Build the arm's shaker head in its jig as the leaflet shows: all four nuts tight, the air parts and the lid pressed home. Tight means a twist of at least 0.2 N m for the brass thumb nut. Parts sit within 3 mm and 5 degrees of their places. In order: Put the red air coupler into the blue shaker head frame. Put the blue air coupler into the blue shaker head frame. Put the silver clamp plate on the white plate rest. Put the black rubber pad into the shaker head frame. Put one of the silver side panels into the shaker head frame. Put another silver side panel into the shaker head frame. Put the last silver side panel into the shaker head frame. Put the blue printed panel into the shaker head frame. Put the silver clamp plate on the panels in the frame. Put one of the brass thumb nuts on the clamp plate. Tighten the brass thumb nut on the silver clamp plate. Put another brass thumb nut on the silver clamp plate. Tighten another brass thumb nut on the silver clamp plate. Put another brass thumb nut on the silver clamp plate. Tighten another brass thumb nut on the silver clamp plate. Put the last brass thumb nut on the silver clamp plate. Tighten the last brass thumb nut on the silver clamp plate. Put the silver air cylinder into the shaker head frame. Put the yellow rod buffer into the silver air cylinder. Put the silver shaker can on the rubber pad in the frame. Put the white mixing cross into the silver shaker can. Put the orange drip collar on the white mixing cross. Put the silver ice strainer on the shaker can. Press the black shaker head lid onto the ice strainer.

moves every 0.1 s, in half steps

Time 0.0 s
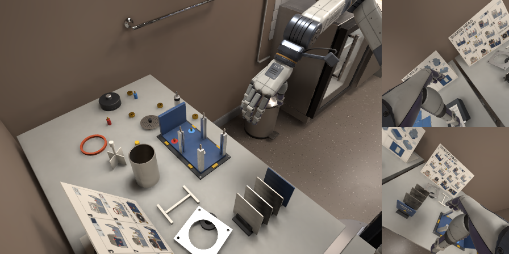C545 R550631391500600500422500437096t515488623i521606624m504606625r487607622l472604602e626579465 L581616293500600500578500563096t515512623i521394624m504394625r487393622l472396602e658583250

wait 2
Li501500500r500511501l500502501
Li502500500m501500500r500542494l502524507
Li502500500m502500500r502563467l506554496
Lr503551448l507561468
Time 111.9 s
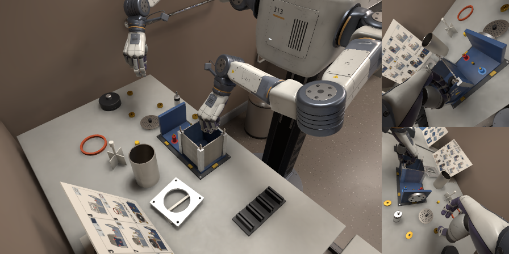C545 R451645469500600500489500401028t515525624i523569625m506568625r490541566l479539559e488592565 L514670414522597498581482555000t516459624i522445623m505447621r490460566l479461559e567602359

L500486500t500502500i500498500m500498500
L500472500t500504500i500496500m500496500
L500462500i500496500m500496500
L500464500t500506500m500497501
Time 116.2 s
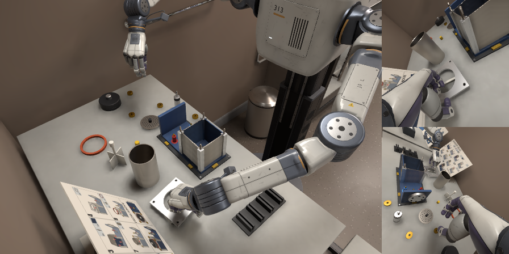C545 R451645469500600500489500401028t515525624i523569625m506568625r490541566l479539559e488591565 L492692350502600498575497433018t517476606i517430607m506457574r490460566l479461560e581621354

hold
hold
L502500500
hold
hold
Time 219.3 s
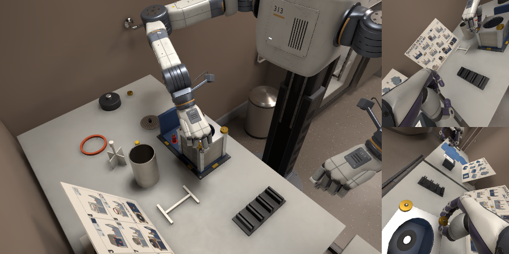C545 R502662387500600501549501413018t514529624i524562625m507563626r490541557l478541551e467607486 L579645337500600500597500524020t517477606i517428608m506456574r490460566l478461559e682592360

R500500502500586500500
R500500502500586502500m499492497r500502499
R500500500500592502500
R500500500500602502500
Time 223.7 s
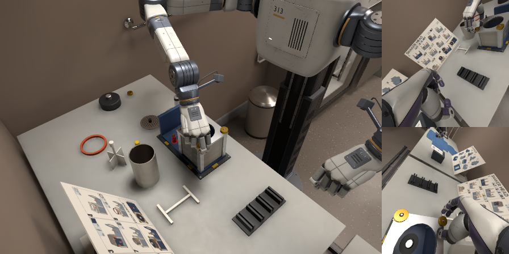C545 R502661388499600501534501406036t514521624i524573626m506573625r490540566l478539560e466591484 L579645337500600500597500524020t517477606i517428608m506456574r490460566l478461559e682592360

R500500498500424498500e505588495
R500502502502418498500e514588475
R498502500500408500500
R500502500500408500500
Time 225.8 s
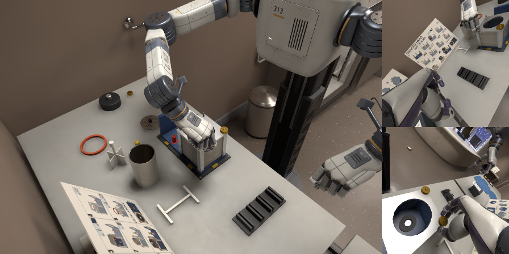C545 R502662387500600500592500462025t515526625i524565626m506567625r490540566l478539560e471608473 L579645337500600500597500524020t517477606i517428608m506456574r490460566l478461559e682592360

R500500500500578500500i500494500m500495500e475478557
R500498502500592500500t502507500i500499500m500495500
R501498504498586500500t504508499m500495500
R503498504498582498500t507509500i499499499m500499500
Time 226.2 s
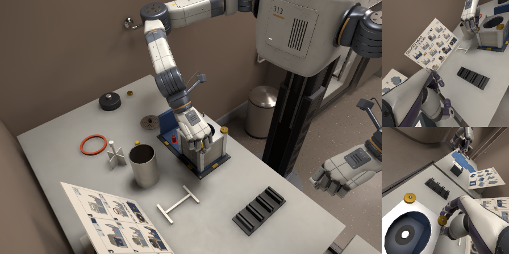C545 R501662387499600500558501419018t506530624i525565627m507562626r490540566l478539560e467603483 L578645337500600500597500524020t517477606i517428608m506456574r490460566l478461559e682592360

R507498505500580498500t509509500e492480524
R509500505500578498500
R509502505500580500500t508503500i499497499m500499499
R508502501500586500500t509505499i499495499m500497499r500500499
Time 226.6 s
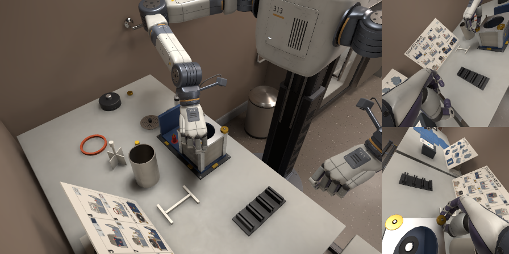C545 R501662387500600500508500400010t506537624i524565626m506561625r490540566l478539560e466601486 L578645337500600500597500524020t517477606i517428608m506456574r490460566l478461559e682592360

R510500500500590500500t509508498i499493498m500495498r500500497l501500497
R512500498500598500500t510510497i499492498m499494498
R512498498500604500500i499493498r500500497e526522429
R513498496498608500500r500500497l501500498e534518415
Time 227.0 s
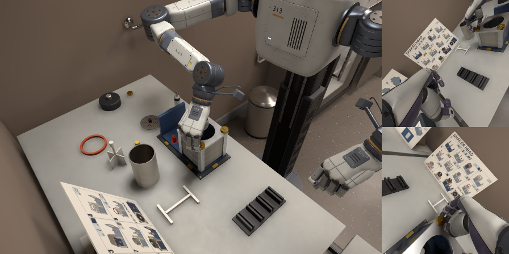C545 R500663388501600501444501417001t505542622i524562625m506555623r490540563l479539557e469606478 L578645337500600500597500524020t517477606i517428608m506456574r490460566l478461559e682592360

R513496496498600502500l501500498
R513496496500562502500r500500497l500500498
R513500496502524502500t510502501r500500497l500500498
R513500496l500500498
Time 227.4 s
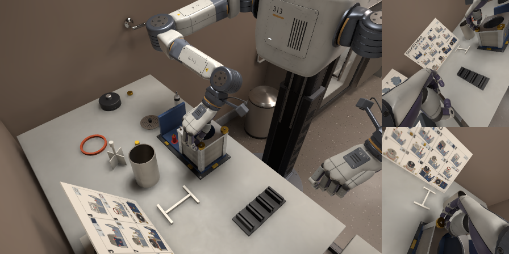C545 R500662388500600500413500451000t505548620i523558624m506558624r490540560l479539555e474608468 L578645337500600500597500524020t517477606i517428608m506456574r490460566l478461559e682592360

Ri500497499r500501497l500501498
Rl500500498
Rt510498502i500499500m500497499r500501500l500500499
Rt509488503i500505500m501504500r500499502l500500503
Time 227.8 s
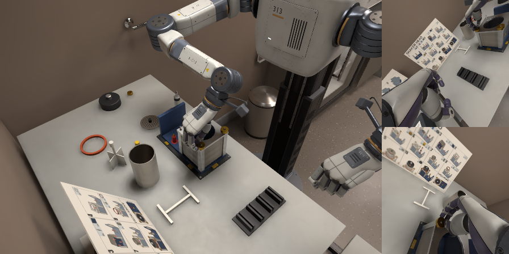C545 R500662388499600500413500451000t505548620i524558624m506558625r490541557l479540552e474608467 L578645337500600500597500524020t517477606i517428608m506456574r490460566l478461559e682592360

R515500493t507477504i501511501m501511501r500499506l500499504
Rt506474505i500513501m500512501l500499507
Rt508470505
R520500497t510468505m500504500r500500502l500501503
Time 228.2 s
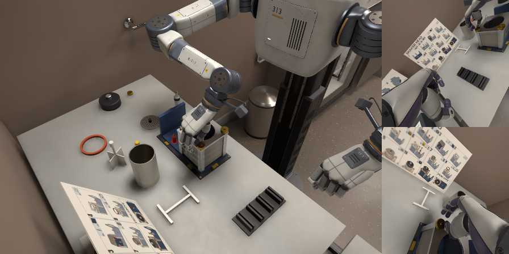C545 R500662387499600500413500451013t505543619i524571626m506570626r490540563l478539559e474608467 L578645337501600500597499524020t517477606i517428608m506456574r490460566l478461559e682592360

Rt512465505i500501500r500500502l501500501
Rt514462506r500500502
Rt516460505
Rt519458505r500500501
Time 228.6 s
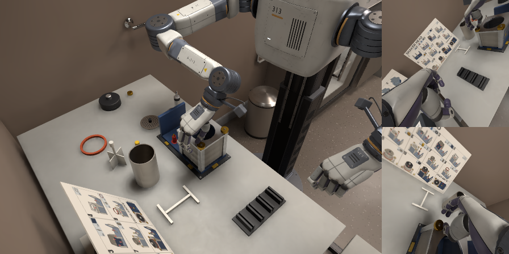C545 R499661387499600500413499452020t507537619i524572626m506572626r490540565l479539560e474608467 L578645337501600500597499524020t517477606i517428608m506456574r490460566l478461559e682592360

Rt521456503
Rt522462501
Rt499508501
Rt492523502
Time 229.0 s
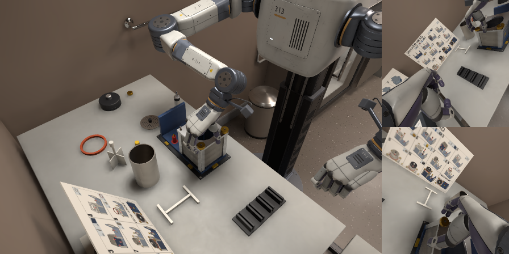C545 R503662387499600501413500451061t526496624i524572626m506572626r491540566l479539560e475608466 L579646337500600500597500524020t517477606i517428608m506456574r490460566l478461559e682592360

Rt491524501
Rt494514499
Rt493509499
Rt491508499
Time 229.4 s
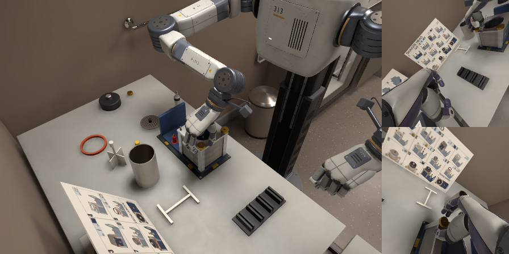C545 R503662387500600500413500451039t521518625i524572626m506572626r491540566l479539560e475609466 L579645337500600500597500524020t517477606i517428608m506456574r490460566l478461559e682592360

R496500503500500500500t494506499i500494500m500494500
R497500509t495507499
R498500511i500494500m500494500
Ri500494500m500494500
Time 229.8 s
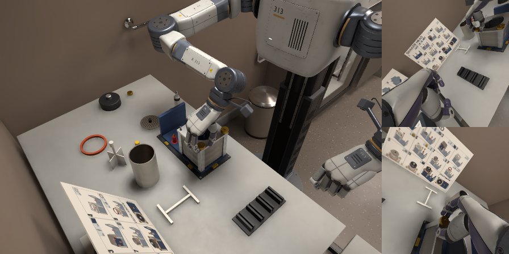C545 R504662387500600500413500451031t521521625i524566626m507567626r491540566l479539560e475609466 L579645337500600500597500524020t517477606i517428608m506456574r490460566l478461559e682592360

Rt494506500i500494500m500499500
Ri500499500m500499499
Rt494507499
Rt494509499
R497500505500508500500t494509499
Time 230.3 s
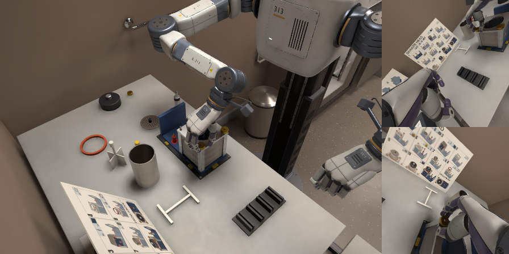C545 R504662387500600500413500451029t521522625i524565626m507568626r491540566l479539560e475609466 L579645337500600500597500524020t517477606i517428608m506456574r490460566l478461559e682592360

R497500505500520500500
R496500503500530502500t494508499
R496500503502536502500t494508499
R498500502502536500500t497506499e516498473
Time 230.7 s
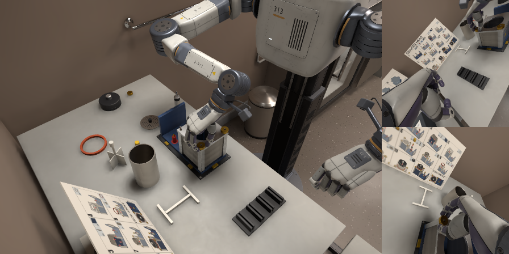C545 R503662388500600500405500468021t516530625i524565626m507567626r491540566l479539560e477611463 L579645337500600500597500524020t517477606i517428608m506456574r490460566l478461559e682592360

R498500502500536500500t499505499i499495499m500497499e515484471
R498500502500536500500t501515495i498489497m499492497r500501498l500501498e513474471
R498500502500536500500t503524490i497485495m499488495r500500497l500500497e515472469
R498500502502536500500t504526489i497484494m499488495l501500497e515476471
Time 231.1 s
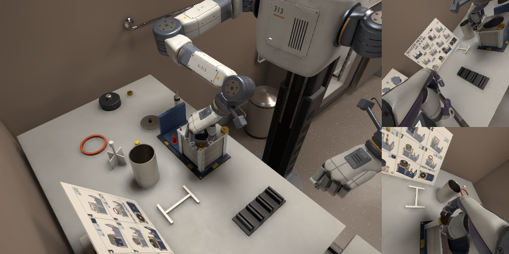C545 R503662388500600500401500489018t515532624i524564626m506565625r491540565l479539559e480607457 L579645337500600500597500524020t517477606i517428608m506456574r490460566l478461559e682592360

R498500502502536502500t505526490r499500497l501500497e517474471
R499500504500528500500r500500497
R499498504500516500500t508526490m500488496l500500498
Rr500500497l500500498
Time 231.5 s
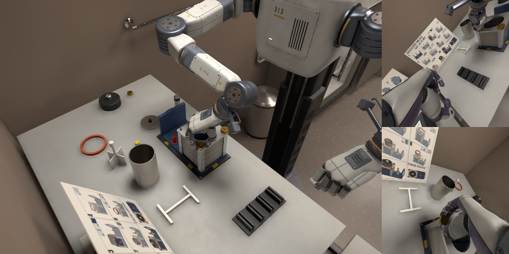C545 R503662387500600500401500511017t511532624i524563625m506565625r491540561l479539555e482604453 L579646337500600500597500524020t517477606i517428608m506456574r490460566l478461559e682592360

Rt510527489l500500498
hold
Rt508521493i498489497m499491496r500501499
Rt503507498i499496499m500497499r500501500e500488498
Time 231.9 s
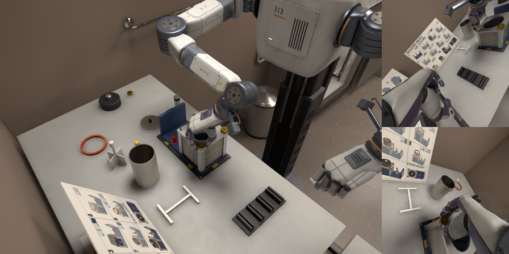C545 R503662387500600500401500511017t512532624i525563625m507565625r490540558l479539553e483604453 L579646337500600500597500524020t517477606i517428608m506456574r490460566l478461559e682592360

Rt500499500i500501500m500501500r500500501l500500501
Rt500497500i499503500m500503500e500486498
Rt500495500i499505500m500505500
R500500502t502490500i499509500m500508500r500500502l500500502
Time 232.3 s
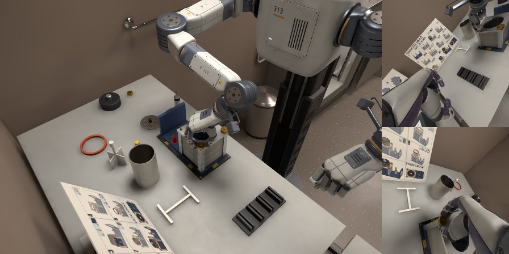C545 R503662388500600500401500512024t511528624i524566625m507568625r491540559l479539554e483601452 L579645337500600500597500524020t517477606i517428608m506456574r490460566l478461559e682592360

Rt503492500i500507500m500505500r500500504l500500503
Rt503495500i500504500l500500503
Rt502500500r499501503l500501503
Rr500500502l501500502
Rr500500502
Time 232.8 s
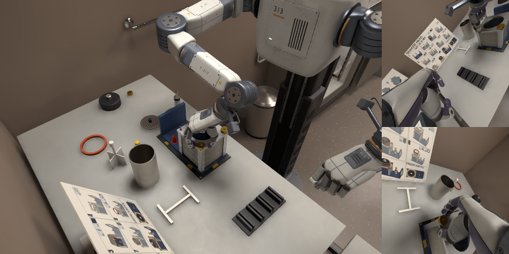C545 R503662388500600500401500512037t515521624i524573626m507573625r490540564l478540558e483601452 L579645337500600500597500524020t517477606i517428608m506456574r490460566l478461559e682592360

Rr500500502l500500501e502494498
Rl500500501
Re500486498
hold
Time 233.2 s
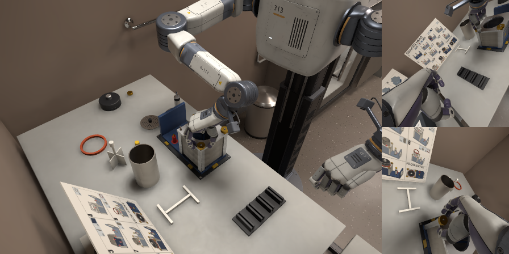C545 R503662388500600500401500512036t515522624i524573626m507573625r490540566l479539560e483600452 L579645337500600500597500524020t517477606i517428608m506456574r490460566l478461559e682591360

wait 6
R500500502
hold
hold
hold
R500496500
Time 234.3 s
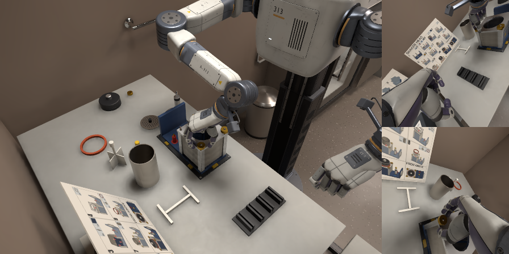C545 R503662388500600500401500512036t515522624i524573626m507573625r490540566l479539560e482599452 L579645337500600500597500524020t517477606i517428608m506456574r490460566l478461559e682592360

R500492498500494500500e498476500
R500492498500462500500e485456517
R500496500500426500500
R501500504500404500500
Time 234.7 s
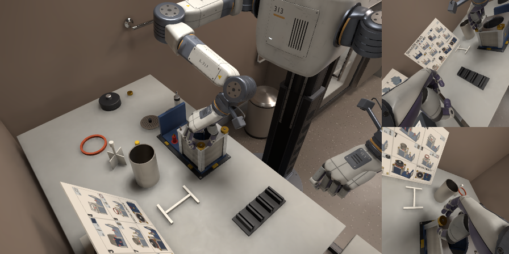C545 R503661388500600500401500487036t515522624i524573626m507573625r490540566l479539560e480593455 L579645337500600500597500524020t517477606i517428608m506456574r490460566l478461559e682592360

R500500502500400500500
R498500502500398500500
R500500500500406498500
R498504498500438498500
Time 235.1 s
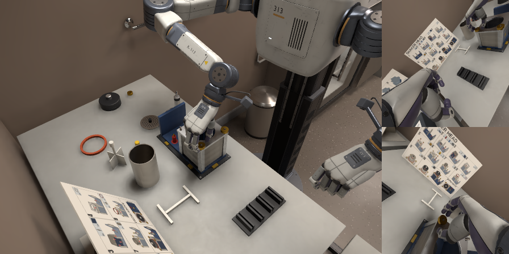C545 R503661388499600501426500432036t515522624i524573626m507573625r490540566l479539560e471590470 L578645337500600500597500524020t517477606i517428608m506456574r490460566l478461559e682592360

R497506496498474498500
hold
hold
R500500498
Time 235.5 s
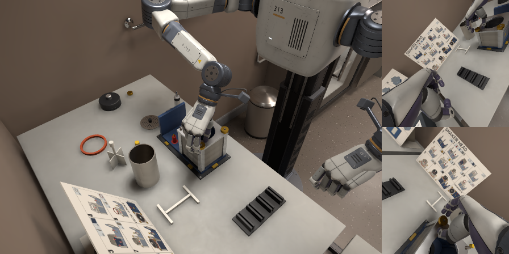C545 R503662388500600500441500420036t515522624i524573626m507573625r490540566l479539560e470591473 L579645337500600500597500524020t517477606i517428608m506456574r490460566l478461559e682592360

hold
hold
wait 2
R500500500t500504500i500494500m500495500
hold
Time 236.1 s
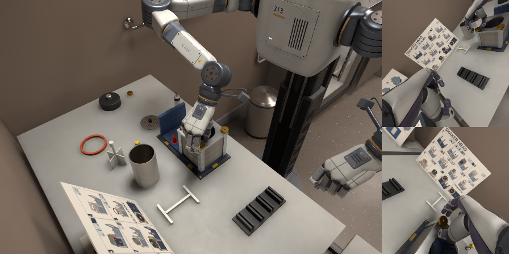C545 R503662388500600500440500420036t515522624i524573626m507573625r490540566l479539560e470591473 L579645337500600500597500524020t517477606i517428608m506456574r490460566l478461559e682592360

Rt500504500i500494500m500495500
Rt500504500i500494500m500495500
Ri500494500m500495500
Rt500503500i500494500m500495500
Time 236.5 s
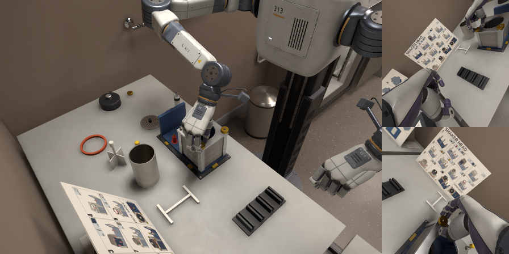C545 R503662388500600500440500420022t515527624i524564626m507565625r490540566l479539560e470591473 L579645337500600500597500524020t517477606i517428608m506456574r490460566l478461559e682592360

Rt500504500i500499499m500495500
Rt501509498i499494498m499496498r500500499l500500499
Rt502519494i498490496m499493496r500500497l500500497
Rt502519494i498489497m499492496l501500497
Rt501517495m500493497r500500497
